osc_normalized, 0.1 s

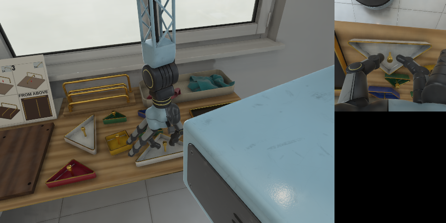R 573 71 54, 0 0 -100, 22 97 0, 31, tips 0 -28 176, 30 125 157, 0 26 178, -30 125 157. Camera 63 298 611, 72 -35 -60, -46 -89 -4

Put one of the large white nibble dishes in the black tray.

[0.000, 0.000, 0.000, 0.000, 0.000, 0.000, 0.64, 0.000, 0.027, 0.000, 0.000, 0.000, 0.000, 0.000, -0.021, -0.001, 0.000, 0.000, 0.000]
